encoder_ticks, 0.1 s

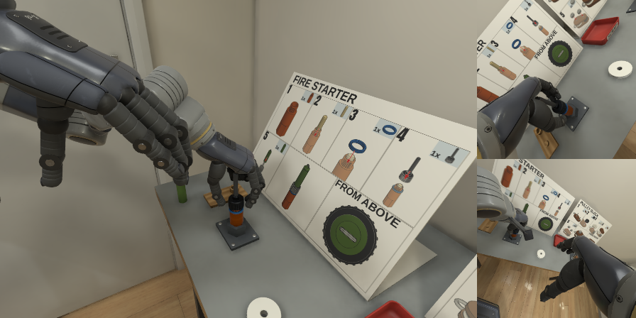R joints -62 63 34 115 -58 -115 -17, 424 -52 283, 0 0 -100, 100 0 0, 96, tips 15 -12 123, 21 106 124, 4 106 125, -13 107 122, -28 104 102. L joints 31 50 -65 91 28 -78 33, 567 108 89, 0 -1 -100, -99 16 0, 37, tips 15 -21 125, 23 -73 126, 7 -73 125, -10 -41 66, -21 -39 60. Torso joints 560. Camera 498 -287 421, 16 84 -51, 98 -20 -1
1341,2766,2431,3352,1386,735,1857,96,15,-12,123,21,106,124,4,106,125,-13,107,122,-28,104,102,2403,2619,1310,3087,2365,1156,2418,37,15,-21,125,23,-73,126,7,-73,125,-10,-41,66,-21,-39,60,560

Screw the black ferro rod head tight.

1340,2764,2432,3353,1387,736,1857,96,15,-12,123,21,106,124,4,106,125,-13,107,122,-28,104,102,2327,2618,1320,3074,2234,1044,2651,37,15,-20,125,24,-74,126,7,-72,125,-10,-40,65,-22,-39,60,561
